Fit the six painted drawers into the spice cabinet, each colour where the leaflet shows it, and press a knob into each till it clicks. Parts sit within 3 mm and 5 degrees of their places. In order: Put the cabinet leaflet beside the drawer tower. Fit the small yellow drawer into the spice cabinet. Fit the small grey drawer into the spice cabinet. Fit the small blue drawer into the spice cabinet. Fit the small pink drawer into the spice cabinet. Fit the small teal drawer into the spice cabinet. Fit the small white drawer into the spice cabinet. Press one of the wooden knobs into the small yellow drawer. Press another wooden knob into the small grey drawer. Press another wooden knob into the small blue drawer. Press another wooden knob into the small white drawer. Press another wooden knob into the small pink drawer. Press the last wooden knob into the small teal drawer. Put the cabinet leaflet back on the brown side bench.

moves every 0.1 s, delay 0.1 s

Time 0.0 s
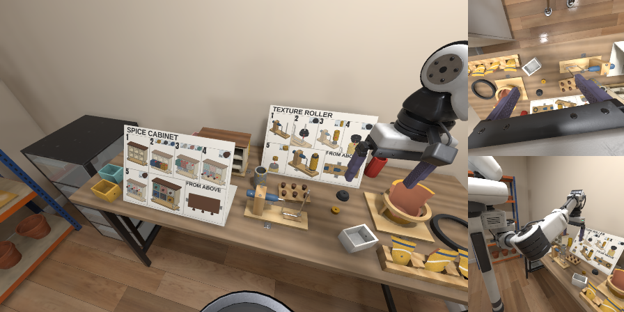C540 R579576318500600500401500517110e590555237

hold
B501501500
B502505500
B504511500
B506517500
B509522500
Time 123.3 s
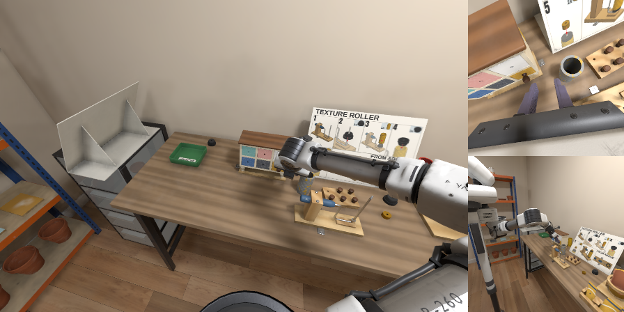C540 R559620373523587544589500454033e586549269

R551485489477506513500e502510506
R553496488478506513500e500510514
R552513486479506513500e500518518
R547527486480506513500e500525523
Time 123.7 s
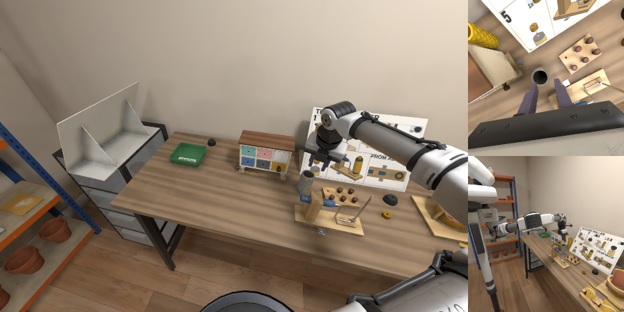C540 R578615370510598516585501447033e586552271

R540537486482506511500e499529523
R531542487485505509500e498530522
R518538489489503507500e498526517
R508529492493502505500e499518511
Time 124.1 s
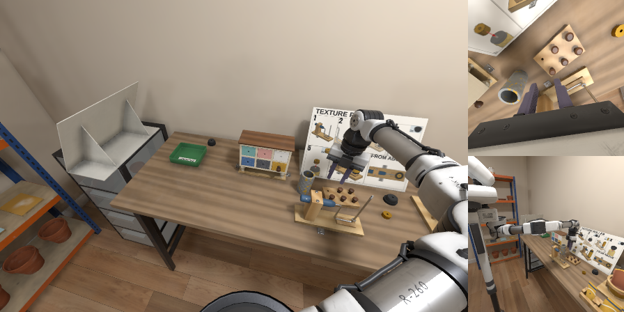C540 R594628364492599490580500440033e586564280

R502518495496502502500
R500512497
R499506499500500500500
hold
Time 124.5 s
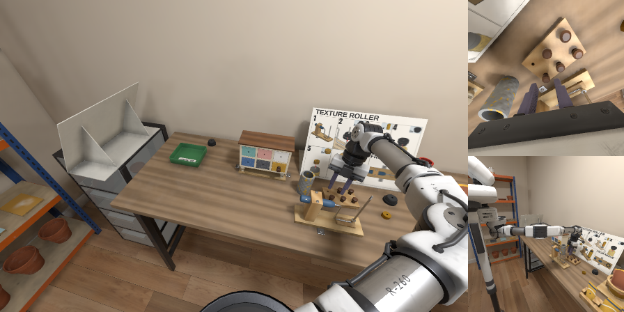C540 R596638362487598484578500438033e585570283

R500500500500500500500
hold
hold
R500502500498500501500
R500505499496500503500
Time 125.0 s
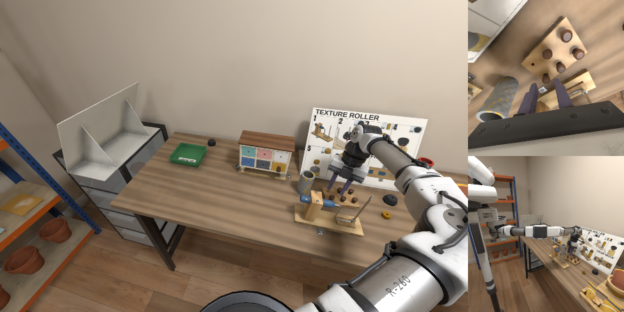C540 R596638361487598483579500438033e586570283

R499510499493500506500
R499514499491499507500
R498516497
R497515496498500501500
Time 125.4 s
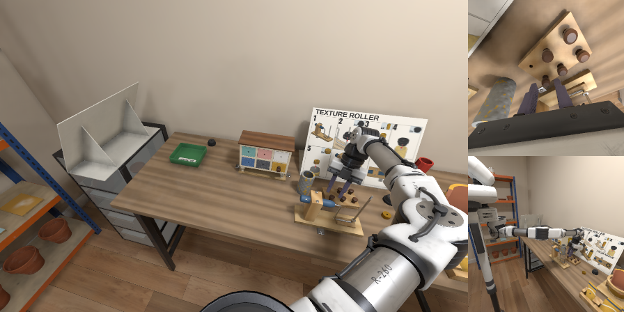C540 R596644361479594473579500439033e582576290

R498511495
R498507497
R499504499
hold
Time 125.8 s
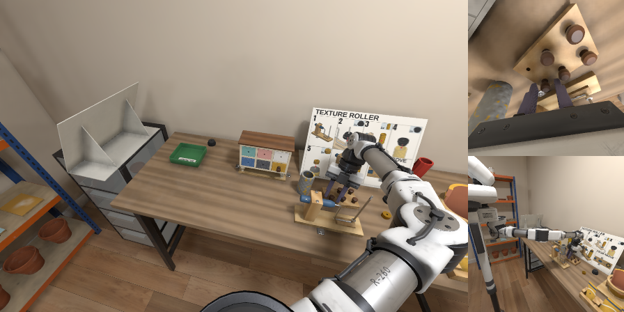C540 R595647360479594473579500439033e583578289

hold
R500499500500500500467
hold
R500500500
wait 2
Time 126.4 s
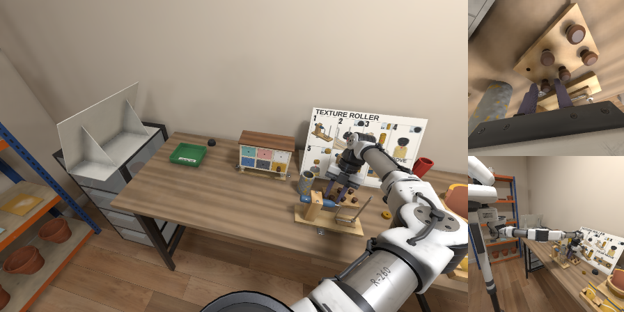C540 R595647359479594473579500439022e583578289

hold
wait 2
R500497500
R500491500
R500482500e500488500
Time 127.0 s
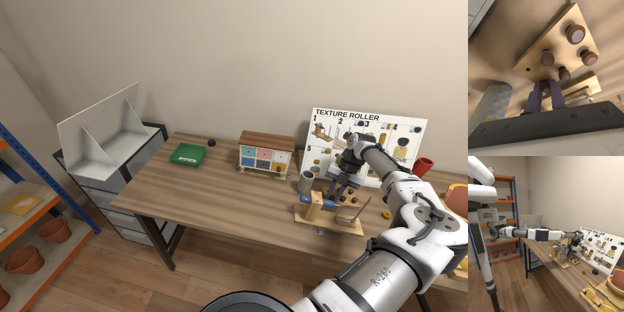C540 R595647359479594473579500439018e583578289

R500474499e500484499
R500476499e500486499
R500487499
hold
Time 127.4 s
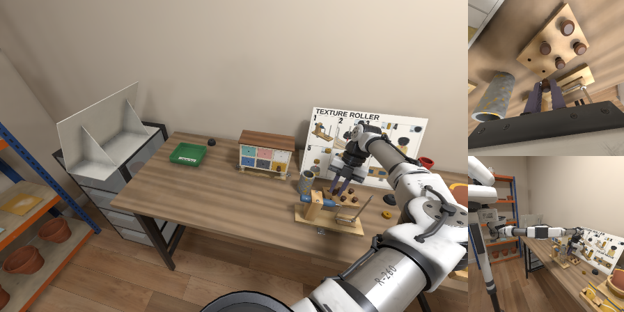C540 R595637359480594473579500439018e583572288

hold
hold
R493497502502500500500
R486491504505499499500
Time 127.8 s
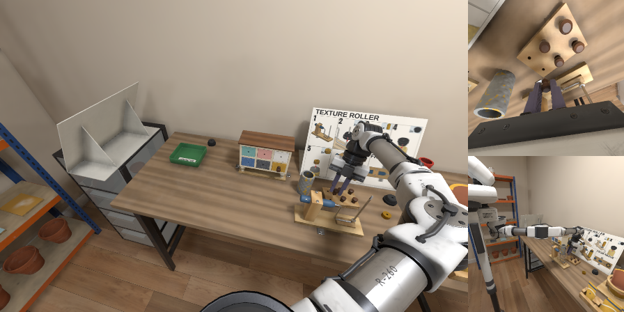C540 R595637359479594473579500438018e584572288

R478477506509498497500
R473464507512498496500e506473476
R470452508514498495500e504467474
R470446508515497495500e502467475
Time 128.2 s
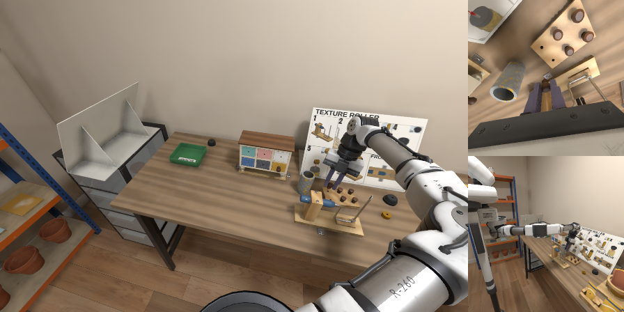C540 R585626362485598486580504441018e586562279

R470443508516497495500e500468477
R470444508516497495500
R469446508517497493500e500484480
R467448509519496492500e501490482
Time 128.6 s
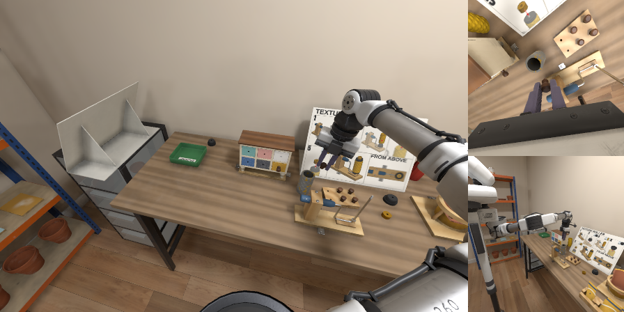C540 R573603365493599508584510446018e586551270

R463455510522496491500e504500484
R459464510524495489500e503499485
R458483511526496487500e503499486
R458501512526496487500e502499489
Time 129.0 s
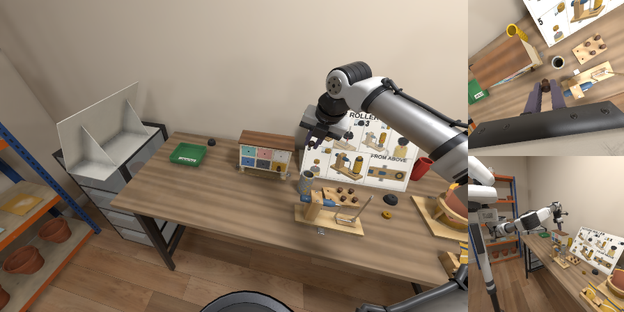C540 R559587368504593535588513454018e587550265

R461522512525496487500
R465538512523496488500
R470549511520496489500
R474554511518497490500
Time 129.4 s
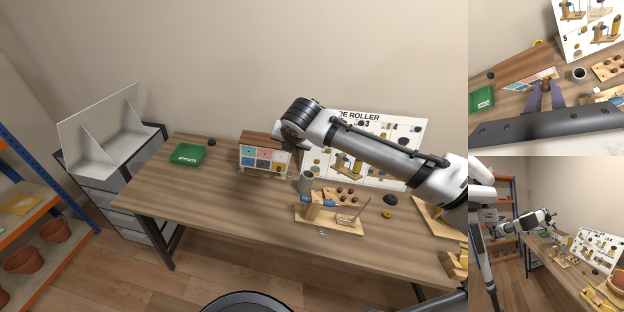C540 R542596374519570569593511464018e588554265

R478556511517498490500
R480557512516498491500
R483556513514499491500
R486552514513499491500
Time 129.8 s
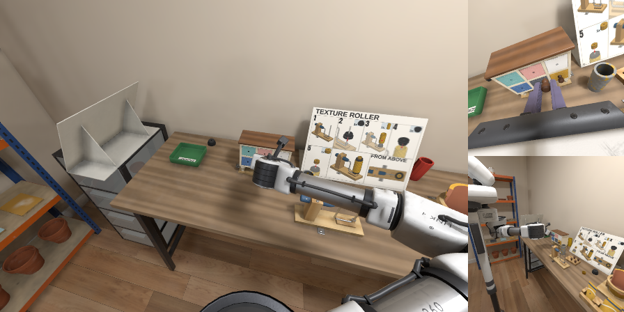C540 R532619378524550583595506469018e588574278

R491540515512499492500
R496528517511499493500
R500514515507500496500
R502505512503500498500
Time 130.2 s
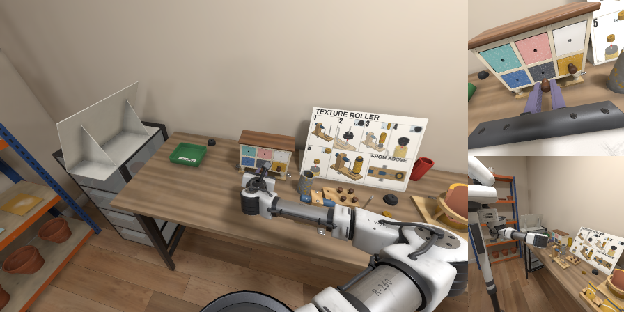C540 R529633384527535590596501471018e585586284

R503500508
R502499505
hold
hold
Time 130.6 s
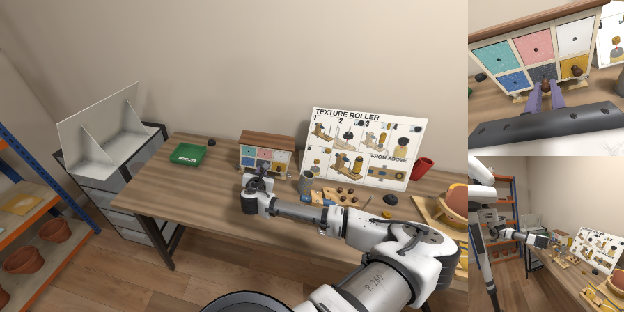C540 R530635388528532591596500471018e584588286

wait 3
R500500502
R501500504
R501500505501500500500
R501500505
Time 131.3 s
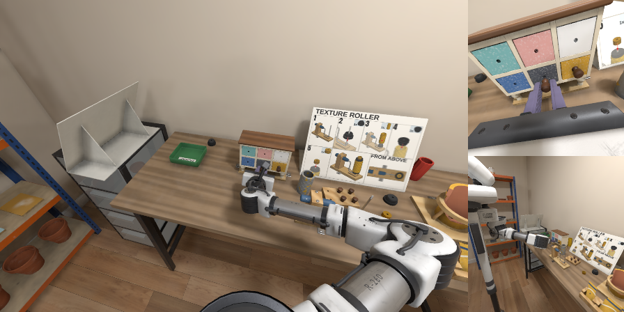C540 R530635389528532591596500471018e584588287

R501500504
R501499503
hold
R501500502
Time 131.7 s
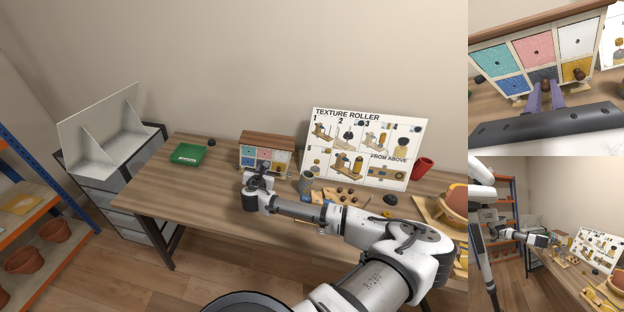C540 R530635390528531591596501471018e584588287

R501500502
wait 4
R502499504
R502499506
R503499507
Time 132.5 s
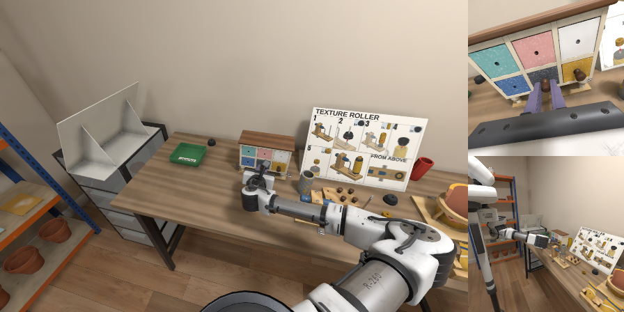C540 R530635391528531591596501471018e584588287

R503499508
hold
R502499505
R501499502
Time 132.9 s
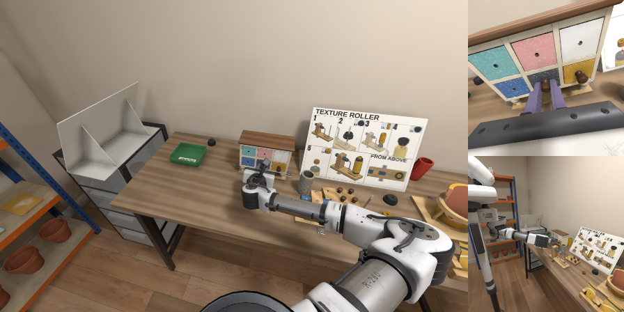C540 R531634392527532591596501471018e584588288

R501499500
R500500498
R500500496
R499501496
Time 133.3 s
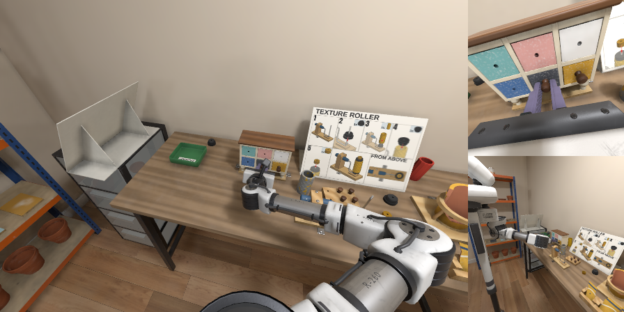C540 R531634391528531591596500471018e584588288

R500500498
hold
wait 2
R501500503
R502500505
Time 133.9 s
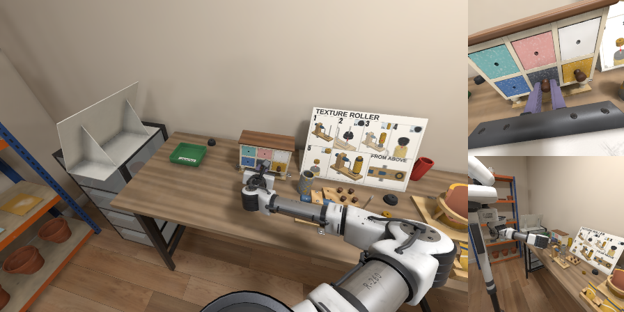C540 R530634391528531591596501471018e584588287

R502499504
R501499501500500500515
hold
hold
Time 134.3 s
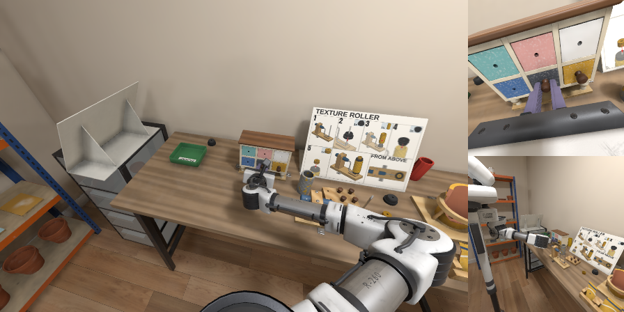C540 R531634392527531591596501471019e584588288

hold
hold
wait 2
R499500496
R498500491
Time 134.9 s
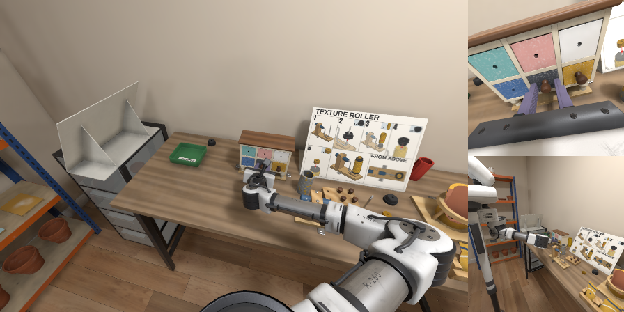C540 R531634391527531591596501471033e584588287

R497499481498501500500
R499495474494501501500
R509482471488503504500
R522470474483505506500
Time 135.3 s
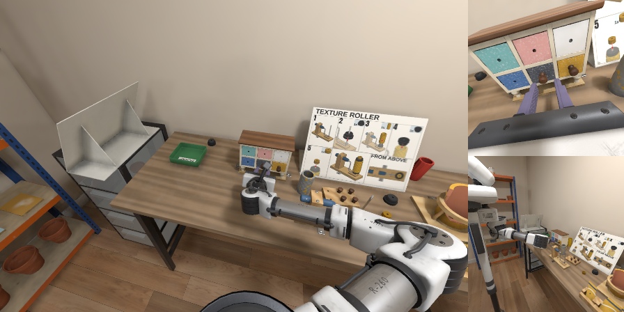C540 R531631382528539587595500469033e586583282

R533466478480506507500
R540468482479505508500
R547473484478505509500
R551479485478506509500
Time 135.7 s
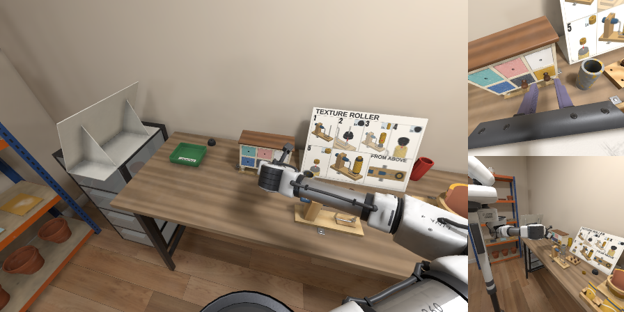C540 R545620375529562573593500463033e589566272

R553488486478507510500
R554496487478506511500
R554504488478506512500
R554511489478506512500
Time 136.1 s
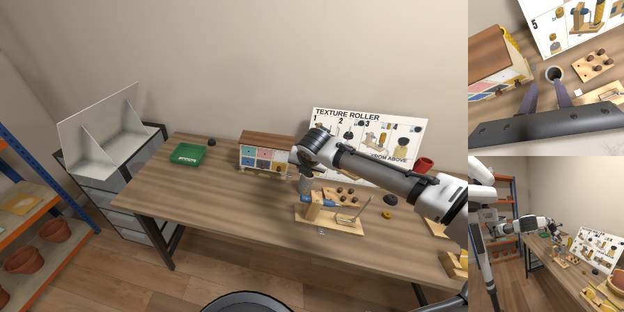C540 R567615369524585547589500455033e589553260

R552517490478506512500
R552520491479506512500
R551521490479506513500e499517525
R548523489479506513500e496518532
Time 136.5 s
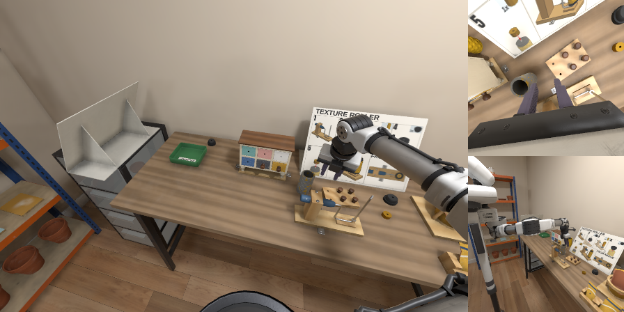C540 R591623365508599513584501446033e589560267

R542524490480506513500e493520538
R535525491481506512500
R522523493486505509500
R509521493491503506500
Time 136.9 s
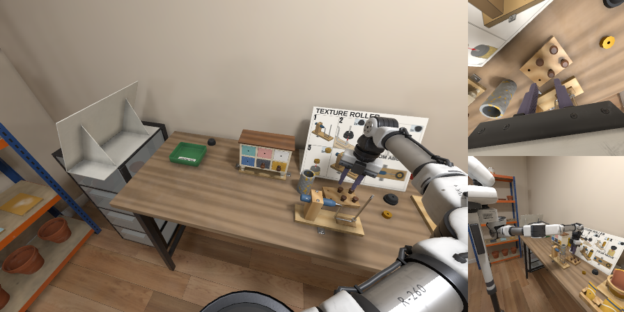C540 R605633361490599488580501440033e586568282

R502515495495502503500
R500509498
R500505499
hold
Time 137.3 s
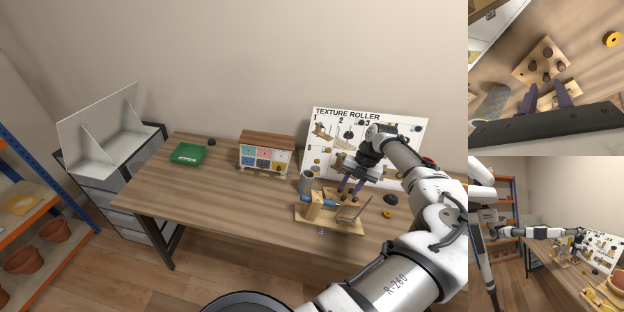C540 R606637360487598484579500438033e585571284

hold
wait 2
R500502500
R500505499
R500510497
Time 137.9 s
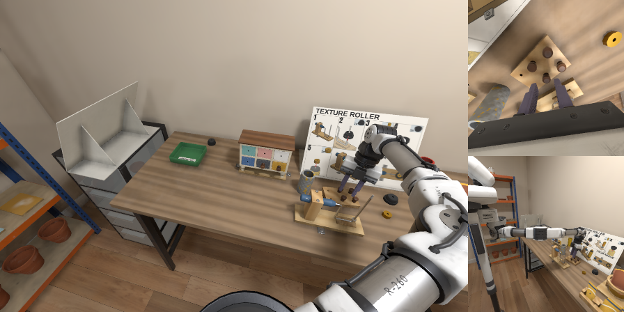C540 R606638360487598484579500438033e585572284

R500513496
R500516497
R500516498e501506498
R500512498e500502498
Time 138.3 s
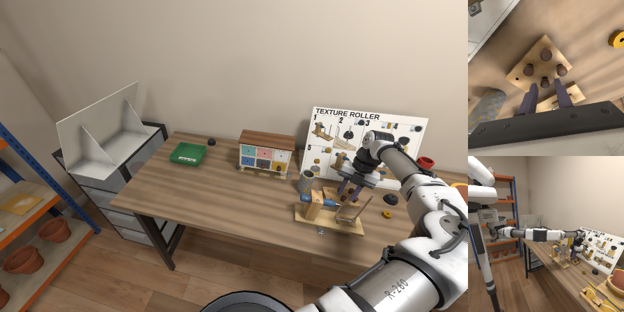C540 R606644358487598484579500438033e586574283

R500507498
hold
hold
hold
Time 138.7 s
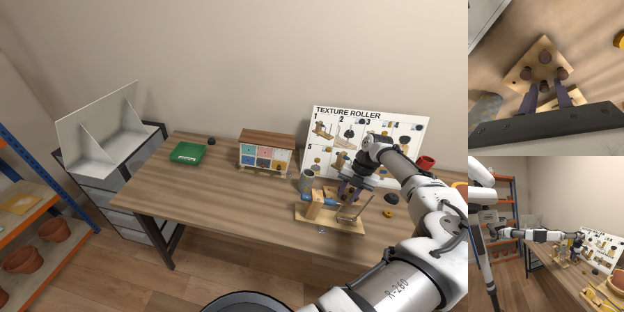C540 R606645358487598484579500438033e586574282

R499500501500500500467
hold
R500500500
hold
hold
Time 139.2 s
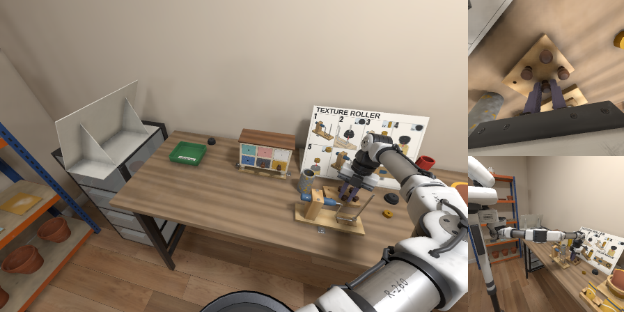C540 R606645358487598484579500438018e586574282

hold
R500497500
R499491500
R499481500
R499473500
